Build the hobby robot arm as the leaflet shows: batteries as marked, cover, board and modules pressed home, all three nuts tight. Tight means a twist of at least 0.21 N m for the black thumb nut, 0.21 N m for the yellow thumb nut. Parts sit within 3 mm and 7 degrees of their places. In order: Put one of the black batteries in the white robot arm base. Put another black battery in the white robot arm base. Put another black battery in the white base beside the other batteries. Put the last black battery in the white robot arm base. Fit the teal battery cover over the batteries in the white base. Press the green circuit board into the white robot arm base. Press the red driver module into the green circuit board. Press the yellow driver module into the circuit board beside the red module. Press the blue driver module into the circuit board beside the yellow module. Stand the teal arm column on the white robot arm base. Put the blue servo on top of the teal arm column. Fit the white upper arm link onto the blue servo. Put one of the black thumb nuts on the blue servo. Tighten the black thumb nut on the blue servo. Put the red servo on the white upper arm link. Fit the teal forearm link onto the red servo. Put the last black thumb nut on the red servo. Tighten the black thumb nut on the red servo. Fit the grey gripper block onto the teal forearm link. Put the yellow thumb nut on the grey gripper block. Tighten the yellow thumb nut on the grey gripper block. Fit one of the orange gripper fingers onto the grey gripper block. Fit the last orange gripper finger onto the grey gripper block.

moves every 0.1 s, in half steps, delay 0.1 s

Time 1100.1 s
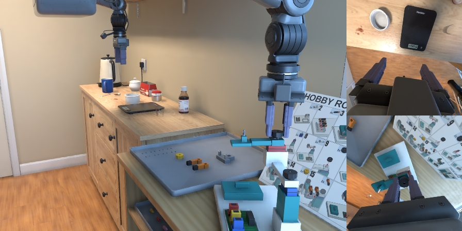C515 R558559424500600500595500469026e492460413 L428543672500600500542500409094e359450672

R498500500500608500500
R498500500500608500500
R498500500502608501500e502496501
R498500500502608501500
R499500502500608502500
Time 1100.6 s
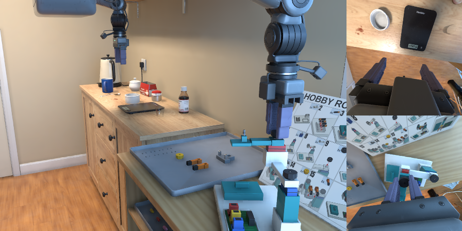C515 R558559424501600500522500402026e492460413 L428543672500600500542500409094e359449671

R499502502500608502500
R499502502502608501500
R499500502502606501500
R499500502502608500500
R499500502502608500500
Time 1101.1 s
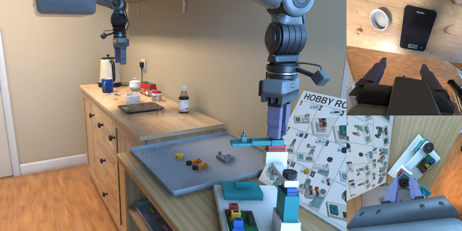C515 R558559423500600499428500431026e492461413 L428543672500600500542500409094e359450672

R500500502502608500500
R500500502502608500500
R500500502502608500500
R500500502502608500500
R500500502502608500500
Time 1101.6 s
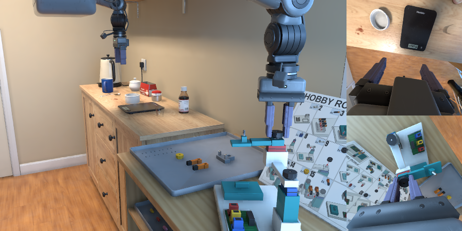C515 R558559423500600499404501527026e491462413 L428543672500600500542500409094e359449672

R500500502502608500500
R500500502502606500500
R500500502502606500500e500498500
R500500502502608500500
R500500502502608500500
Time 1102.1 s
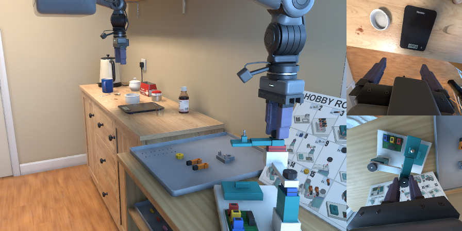C515 R558559424500600499473501596026e491463413 L428543672500600500542500409094e359450672

R500500502502608500500
R499500502502608500500
R499500502502608500500
R500500500502600500500
R500500500502562500500
